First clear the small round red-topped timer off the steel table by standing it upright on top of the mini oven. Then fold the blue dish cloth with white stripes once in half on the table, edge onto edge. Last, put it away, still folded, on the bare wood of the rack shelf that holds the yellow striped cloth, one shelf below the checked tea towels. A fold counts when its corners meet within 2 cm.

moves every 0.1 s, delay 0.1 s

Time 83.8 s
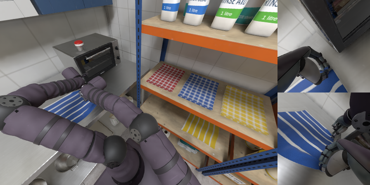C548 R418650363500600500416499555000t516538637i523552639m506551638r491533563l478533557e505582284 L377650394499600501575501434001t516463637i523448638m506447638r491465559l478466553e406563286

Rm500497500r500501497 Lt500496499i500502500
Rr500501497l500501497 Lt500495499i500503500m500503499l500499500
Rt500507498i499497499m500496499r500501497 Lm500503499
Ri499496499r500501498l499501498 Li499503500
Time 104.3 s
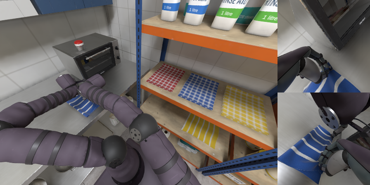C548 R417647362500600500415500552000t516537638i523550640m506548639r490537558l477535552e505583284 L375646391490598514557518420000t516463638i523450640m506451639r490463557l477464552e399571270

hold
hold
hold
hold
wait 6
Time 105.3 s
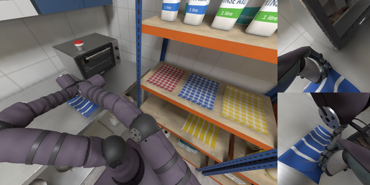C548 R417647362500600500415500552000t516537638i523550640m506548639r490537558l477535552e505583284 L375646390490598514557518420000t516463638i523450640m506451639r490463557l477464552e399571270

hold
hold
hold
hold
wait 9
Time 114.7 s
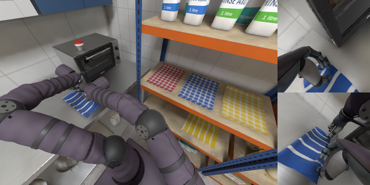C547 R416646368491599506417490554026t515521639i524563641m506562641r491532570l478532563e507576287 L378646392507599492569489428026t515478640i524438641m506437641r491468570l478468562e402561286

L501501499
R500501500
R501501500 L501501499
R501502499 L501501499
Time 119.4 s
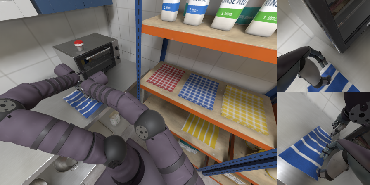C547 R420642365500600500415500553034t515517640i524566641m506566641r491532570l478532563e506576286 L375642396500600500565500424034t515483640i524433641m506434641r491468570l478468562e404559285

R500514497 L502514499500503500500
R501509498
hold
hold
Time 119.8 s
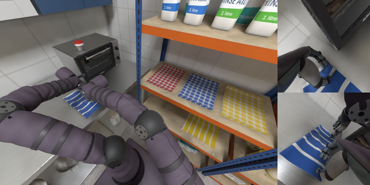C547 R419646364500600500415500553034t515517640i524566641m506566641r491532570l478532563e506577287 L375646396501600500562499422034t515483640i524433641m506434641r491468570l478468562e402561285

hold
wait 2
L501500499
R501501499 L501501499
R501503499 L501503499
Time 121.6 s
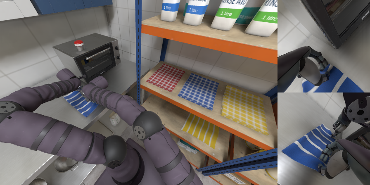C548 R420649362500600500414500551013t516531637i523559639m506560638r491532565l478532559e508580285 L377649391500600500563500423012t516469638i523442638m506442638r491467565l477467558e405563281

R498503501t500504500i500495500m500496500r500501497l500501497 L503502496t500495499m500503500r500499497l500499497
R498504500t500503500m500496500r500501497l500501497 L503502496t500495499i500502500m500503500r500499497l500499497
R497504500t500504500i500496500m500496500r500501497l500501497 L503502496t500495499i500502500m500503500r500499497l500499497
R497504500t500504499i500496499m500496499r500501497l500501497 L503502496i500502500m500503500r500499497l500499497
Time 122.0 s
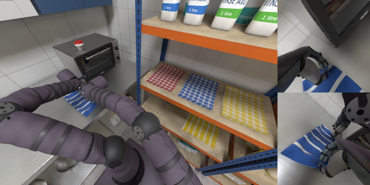C548 R419649362500600500414500551004t516535637i523554639m506555638r491534561l478533555e506582285 L378649390500600500564500423004t516465637i523446638m506446638r491466560l477466554e405562280

R497505501i500496499m500496499r500501497 L503503496t500496500i500502501m500503500l500499498
Rt500504500r500502498l499501499 L503503496i500502501r500498498l500499499
R498504500t500504500i499497500m500497500l499502499 L503503496t500496499i500503500m500503499
Lt500494499i500503500m500504500
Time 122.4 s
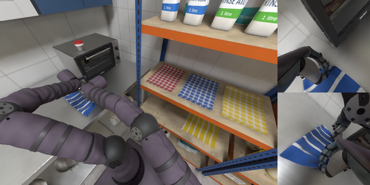C548 R418650363499600500414500551001t516536637i523552638m506552638r491535558l478534552e505584285 L378649389500600500563500423001t516464637i523448638m506448638r491465558l477465552e405562280

R499505499t500505499i499496500m500497500 Li500503500
Rt500506498i500495499m500496499 Lm500504499
Lt500493498i499504499m500505498
R500506498500499499500t500507498 L502504498i499505499
hold
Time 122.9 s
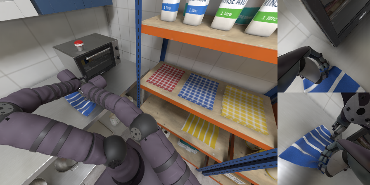C548 R417649363499600500414499551000t516536638i523550639m506551639r491536558l477536552e504585285 L379649389500600500563500423000t516464638i523448639m507449639r491463557l477465552e406562279

Lt500492498
R501506498
hold
R501504498 L501503498
R501500498 L502499498
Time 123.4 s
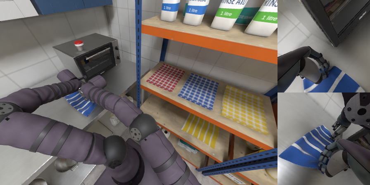C548 R417649363500600500414500551000t516536638i523550639m506551639r491536558l477536552e504585285 L379649389500600500564500423000t516464638i523449639m507449639r491463557l477465552e406561279

R502494497 L502493497
R503485497t500508498i499496499 L503484497
R504476497m499496499 L503475497t500491497i499505498m499505498
R504470497 L504469498
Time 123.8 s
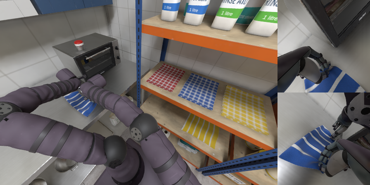C547 R416646366501600500415501552000t516536638i523551640m506551639r491536558l477536552e502583287 L378645392501600500562500422000t516464638i523449640m507450639r491463557l477465552e404559282

R503471497t500508498i499495498 L503471498
R502478497m500496498 L503478498
R502485498t500509498 L502485498
R502492498i499494498
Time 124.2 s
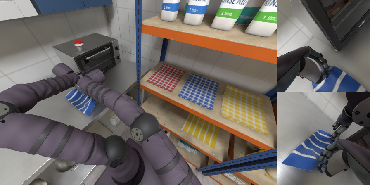C547 R417637366500600500415500552000t516536638i523550640m506550639r491536558l477536552e502580286 L379637392500600500562500422000t516464638i523449640m506450639r491463557l477465552e407556280

Rm500495498
Rt500509497
Rt500510497
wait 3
Rm500494498
hold
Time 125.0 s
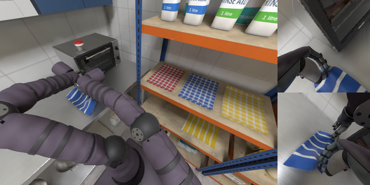C547 R417636366500600500415500552000t516536639i524550640m506550640r491536558l477536552e503579286 L379636392501600500562499422000t516464638i523449640m506450639r491463557l477465552e407556280

Ri498494498
R501499499
Ri499493498
hold
Rt500511496
Rt500512496m499494497
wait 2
Rm500494497
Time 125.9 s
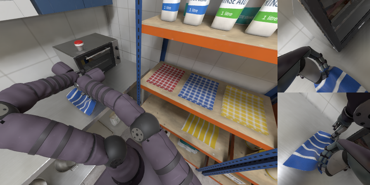C547 R417636366500600500415500552000t516535639i524549640m506549640r491536558l477536552e503580286 L379636392501600500562499422000t516464638i523449640m506450639r491463557l477465552e407556280

hold
hold
hold
hold
hold
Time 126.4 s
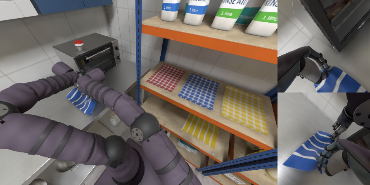C547 R417636366500600500415500552000t516535639i524549640m506549640r491536558l477536552e503580286 L379636392501600500562499422000t516464638i523449640m506450639r491463557l477465552e407556280

hold
hold
hold
hold
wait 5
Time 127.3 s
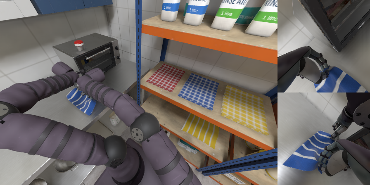C547 R417636366500600500415500552000t516535639i524549640m506549640r491536558l477536552e503580286 L379636392501600500562499422000t516464638i523449640m506450639r491463557l477465552e407556280

hold
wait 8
R506492496 L506492496
R512484492 L512483493e503497491
R522469485 L522469487e506495482
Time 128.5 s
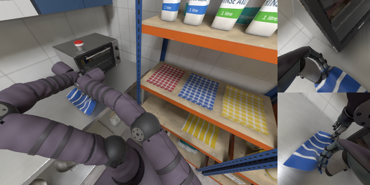C547 R417636366500600500415500552000t516535639i524549640m506549640r491536558l477536552e503579286 L379635392501600500562499422000t516464638i523449640m506450639r491463557l477465552e407555280

R531458480 L531459483e507494476
R542453479 L541454482e508494476
R550455483 L550456485e508494481
R558464490 L559464492e509493491
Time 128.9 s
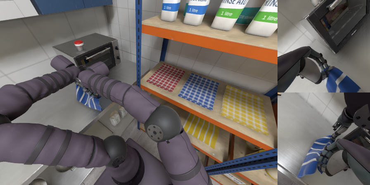C548 R430623356500600501414500551000t516535639i524549640m506549640r491536558l477536552e517565280 L392623382500600500564500423000t516464638i523449640m506450639r491463557l477465552e413554268

R564473497 L564473500e510491502
R568483505 L568483506e512488513
R570490510 L570490511e514486521
R570495513 L571495513e516484526
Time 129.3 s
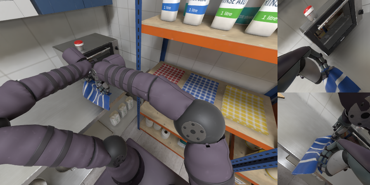C548 R451614356500600501414500551000t516535639i524549640m506549640r491536558l477536552e533552276 L412614382500600500564500423000t516464638i523449640m506450639r491463557l477465552e416551267

R570497513 L571497514e519484529
R570497512 L571497513e521484530
R570497510 L571497511e523485530
R571497505500502500500 L571496505500501500500
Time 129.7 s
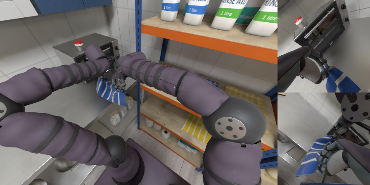C547 R472612363500600500415500552000t516535639i524549640m506549640r491536558l477536552e545548276 L434612391500600500562500422000t516464638i523449640m506450639r491463557l477465552e418545279

R571498498499505500500 L570497499500502500500
R570497490500510500500 L569497490500506500500
R568497482500516500500 L568497483500510500500
R566497475500519500500 L566497475500512500500
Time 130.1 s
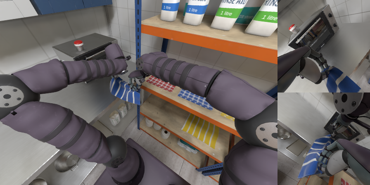C547 R495612363500600500418499558000t516535639i524549640m506549640r491536558l477536552e559544270 L458612390500600500559500419000t516464638i523449640m506450639r491463557l477465552e425541287

R565498470499521500500 L565497470500513499500e500501505
R564498467499521500500 L564497467500513499500e500501506
R563498466500521500500 L563497466500513500500e503499507
R563497465500521499500 L562497465500513500500e508497508
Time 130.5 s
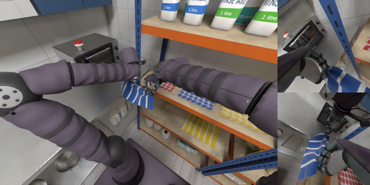C547 R517611353499600500435499576000t516535639i524549641m506549640r491536558l477536552e567536254 L480611381500600500547500412000t516464638i523449640m506450639r491463557l477465552e426541289

R563498465500521499500 L562498465500513500500e512495510
R562498465499520499500 L562498465500513500500
R560498466499519500500 L560497467500512500500
R550498472499516500500 L550498472500510500500
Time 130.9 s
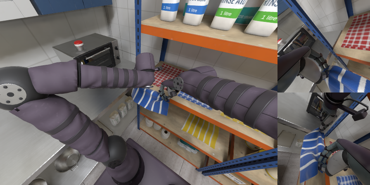C547 R538611342500600500455499589000t515535639i524549640m506549640r491536558l477536552e570532235 L500611370499600501533501406000t516464638i523449640m506451639r491463557l477465552e430539292

R536498479500512500500 L537498479499508500500
R520499488500507499500 L521499488
R509499494
L503499498500501499500
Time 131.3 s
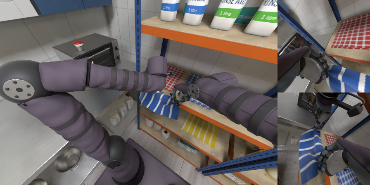C547 R549611336499600500467499594000t515535639i524549640m506549640r491536558l477536552e572532224 L512610364499600500525500403000t516464638i523449640m506451639r491463557l477465552e435537295

hold
hold
R500499499
hold
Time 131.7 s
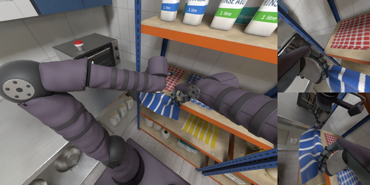C547 R550611335500600500467500595000t515535639i524549640m506549640r491536558l477536552e572531223 L513610363500600500524500403000t516464638i523449640m506451639r491463557l477465552e435537295

hold
L499500499
R500499500
hold
hold
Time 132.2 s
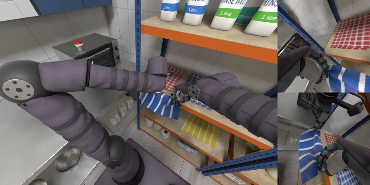C547 R550610336500600500467500594000t515535639i524549640m506549640r491536558l477536552e572531223 L512610363500600500524500403000t516464638i523449640m506451639r491463557l477465552e435537295

hold
hold
hold
hold
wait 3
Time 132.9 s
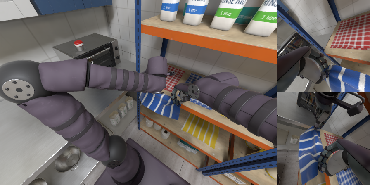C547 R550610336500600500467500594000t515535639i524549640m506549640r491536558l477536552e572531224 L512610363500600500524500403000t516464638i523449640m506451639r491463557l477465552e435537295

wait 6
R500500499 L500500499
R500503499e500504500 L500503499e499504501
R500507499e500508500 L499507499e499508501
R500511499e500513500 L499511499e499513501
R499515499e500516499 L499515499e500516500
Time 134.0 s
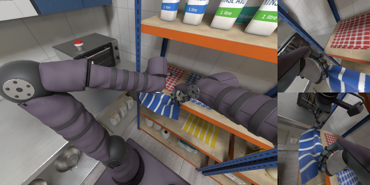C547 R550611336500600500467500594000t515535639i524549640m506549640r491536558l477536552e572532224 L512611363500600500524500403000t516464638i523449640m506451639r491463557l477465552e435538295

R500519499e500520499 L500519499e500520500
R500523498e500524500 L500523499e500523500
R500527499e500526500 L500526499e501526500
R500530499e500527501 L500530499e501527500
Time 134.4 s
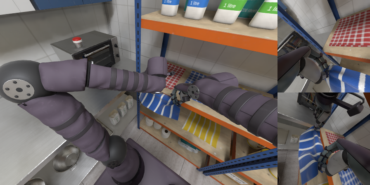C547 R551613335500600500467500594000t515535639i524549640m506549640r491536558l477536552e574534223 L514613362500600500525500403000t516464638i523449640m506451639r491463557l477465552e437540293

R500532499e500527501 L500532499e501527500
R500529499e500527501 L500530499e501527500
R500528499e500527500 L500528499e500527500
R500526499e500527500 L500526499e500527500
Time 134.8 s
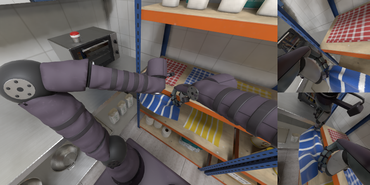C548 R553615338500600500467500595000t515535639i524549640m506549640r491536558l477536552e575536226 L515615366500600500524500403000t516464638i523449640m506451639r491463557l477465552e439542297

R500526499e500527500 L500526499e500527500
R500526499e500527500 L500526499e500527500
R500527499e500527500 L500526499e500527500
R500526499e500527500 L500525499e500527500
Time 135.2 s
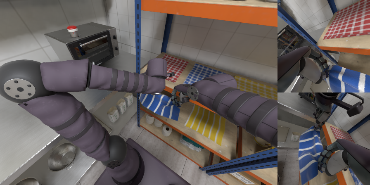C547 R553614336500600500466500594000t515535639i524549640m506549640r491536558l477536552e576533225 L515614363500600500526500403000t516464638i523449640m506451639r491463557l477465552e439539294

R500527499e500527500 L500526499e500527500
R500526499e500527499 L500525499e500527500
R500525499e500527499 L499525499e499527500
R500526499e500527500 L499526499e500527500
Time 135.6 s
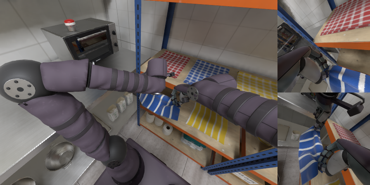C547 R550613334500600500467500594000t515535639i524549640m506549640r491536558l477536552e573532223 L513613362500600500525500403000t516464638i523449640m506451639r491463557l477465552e436538293

R500526499e500527499 L500526499e500527500
R500526499e500527499 L500526499e500527500
R500527499e500527500 L500527499e500527501
R500526499e500527500 L500526499e500527500
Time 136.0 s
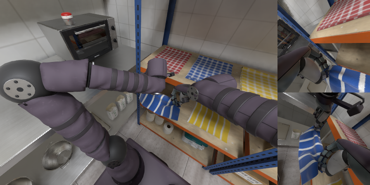C547 R552614335500600500468500595000t515535639i524549640m506549640r491536558l477536552e573533223 L515614363500600500524500403000t516464638i523449640m506451639r491463557l477465552e437539295

R500526499e500527500 L500526499e500527500
R500525499e500527499 L500525499e500527500
R500526499e500527500 L500526499e500527500
R500526499e500527500 L500526500e500527500
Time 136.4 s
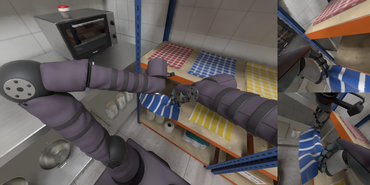C547 R554617335500600500466500594000t515535639i524549640m506549640r491536558l477536552e577537224 L516617362500600500526500403000t516464638i523449640m506451639r491463557l477465552e440542292

R500526499e500527500 L500526500e500527500
R500527499e500527500 L500526499e500527500
R500526499e500527500 L500526499e500527500
R500526499e500527500 L500526499e500527500
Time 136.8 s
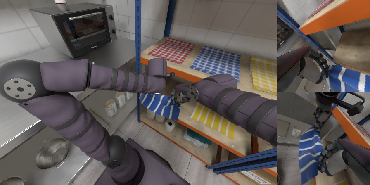C548 R555615335500600500468500595000t515535639i524549640m506549640r491536558l477536552e576534223 L518615363500600500524500403000t516464638i523449640m506451639r491463557l477465552e440540295

R500526499e500527500 L499526499e500527500
R500526499e500527500 L499527499e500527500
R500526499e500527500 L499526499e500527500
R500526499e500527500 L500526499e500527500
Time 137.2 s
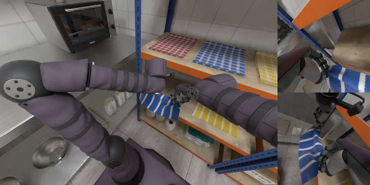C547 R554614334500600500467500594000t515535639i524549640m506549640r491536558l477536552e577534222 L517614361500600500525500403000t516464638i523449640m506451639r491463557l477465552e440539292

R500525499e500527500 L500525500e500527500
R500525499e500527500 L500525499e500527500
R500525499e500527500 L500525499e500527500
R500526499e500527500 L500526499e500527500
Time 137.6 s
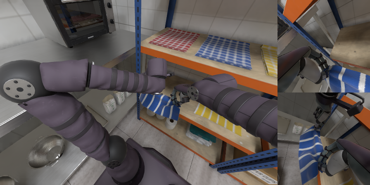C547 R553612337500600500466500594000t515535639i524549640m506549640r491536558l477536552e576533225 L515612364500600500525500403000t516464638i523449640m506451639r491463557l477465552e439538295

R500527499e500527500 L500527499e500527500
R500527499e500527500 L500527500e500527500
R500526499e500527500 L500526500e500527500
R500524499e500527500 L500523500e500527500
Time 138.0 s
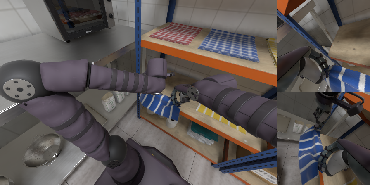C547 R551615337500600500468500595000t515535639i524549640m506549640r491536558l477536552e572535225 L514614365500600500524500403000t516464638i523449640m506451639r491463557l477465552e436541297

R500520500e500527499 L500520499e499527500
R500516500e500523499 L500516499e499523500
R500512500e500517499 L500512499e499517500
R500508499e500510499 L500508499e500510500
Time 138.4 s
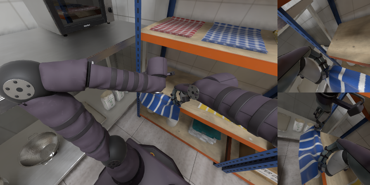C547 R553612335500600500467500594000t515535639i524549640m506549640r491536558l477536552e576533223 L515612362500600500525500403000t516464638i523449640m506451639r491463557l477465552e439539293

hold
hold
hold
hold
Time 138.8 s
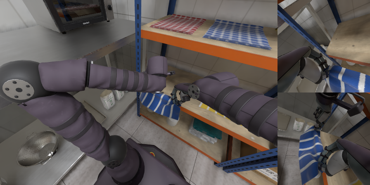C548 R552610337500600500466500594000t515535639i524549640m506549640r491536558l477536552e576532225 L515610364500600500526500403000t516464638i523449640m506451639r491463557l477465552e438537294

hold
hold
hold
hold
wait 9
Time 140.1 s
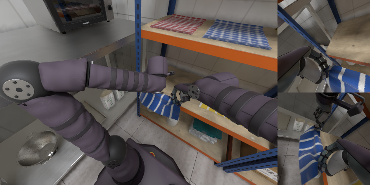C548 R552610337500600500466500594000t515535639i524549640m506549640r491536558l477536552e576532225 L515610364500600500526500403000t516464638i523449640m506451639r491463557l477465552e438537294

hold
hold
hold
hold
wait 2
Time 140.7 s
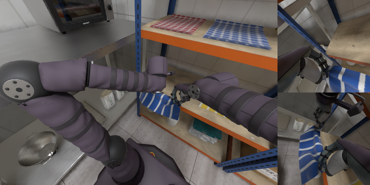C548 R552610337500600500466500594000t515535639i524549640m506549640r491536558l477536552e576532225 L515610364500600500526500403000t516464638i523449640m506451639r491463557l477465552e438537294

hold
hold
hold
hold
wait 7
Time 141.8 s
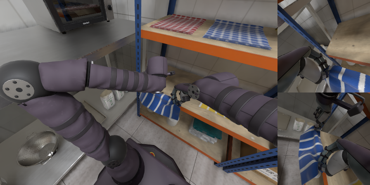C548 R552611337500600500466500594000t515535639i524549640m506549640r491536558l477536552e576532225 L515610364500600500526500403000t516464638i523449640m506451639r491463557l477465552e438537294

hold
hold
hold
hold
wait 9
